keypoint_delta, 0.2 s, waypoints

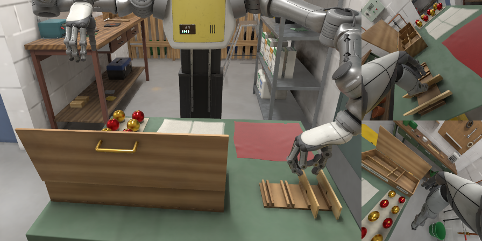R -300 217 892, 0 100 0, -11 0 -99, 104, tips 9 -10 133, 25 112 135, 7 113 135, -11 113 131. L 316 467 591, 0 100 -1, 99 0 -11, 23, tips 15 -31 134, 25 -70 136, 7 -70 135, -11 -43 71. Base. Camera 539, -1 47 88, 100 3 0

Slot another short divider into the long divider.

R500500500500500500500500500 L500512499495501501504500500t500497500i500502500m500501500r500500500 B500500500
